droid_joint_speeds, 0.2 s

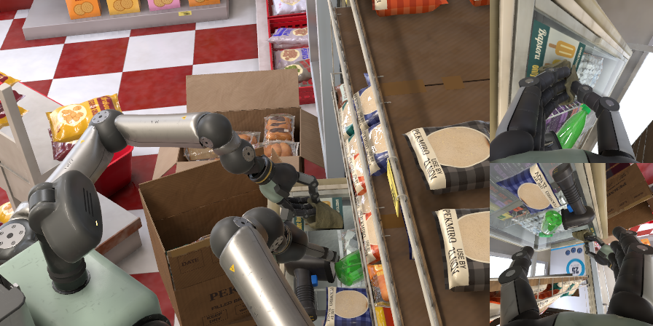R joints -12 115 68 141 -73 27 61, 413 -217 1007, 57 23 -79, -38 93 0, 122, tips 0 -71 145, 23 69 147, 0 69 147, -23 69 147. L joints 101 22 -82 97 -70 -17 -48, 645 -44 879, 56 -35 -75, 65 -38 66, 3, tips 0 7 144, 23 -11 147, 0 -13 148, -23 -10 147. Torso joints 478. Camera -379 -1018 2109, 52 60 -61, 69 -71 -11

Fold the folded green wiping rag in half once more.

[0.00, 0.00, 0.00, 0.00, 0.00, 0.00, 0.00, 0.03, 0.000, 0.000, 0.000, 0.000, 0.000, 0.000, 0.000, 0.000, 0.000, 0.000, 0.000, 0.000, -0.01, 0.00, -0.01, -0.03, 0.02, 0.00, -0.03, 1.00, 0.000, 0.000, 0.000, 0.000, 0.000, 0.000, 0.000, 0.000, 0.000, 0.000, 0.000, 0.000, 0.000]
